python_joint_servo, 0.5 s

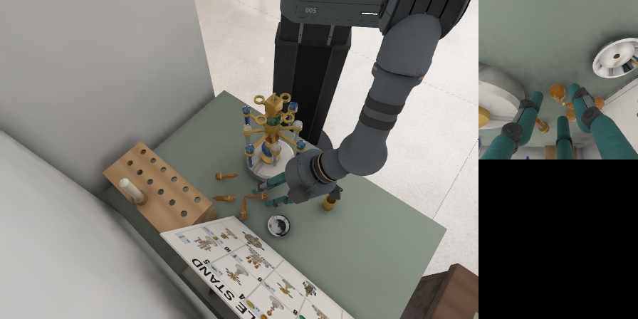R joints -75 82 81 77 -81 43 97, 514 -68 36, 3 -57 -82, 79 51 -33, 42. Torso joints 874. Base. Camera 792 -32 706, -48 -17 -86, -21 97 -7
arm.servo_j([-1.313, 1.436, 1.413, 1.351, -1.413, 0.751, 1.689])
arm.gripper.move(0.042)
torso.move(0.874)
base.move(0.000, 0.000, 0.000)

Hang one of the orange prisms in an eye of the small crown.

arm.servo_j([-1.298, 1.437, 1.449, 1.321, -1.434, 0.740, 1.694])
arm.gripper.move(0.031)
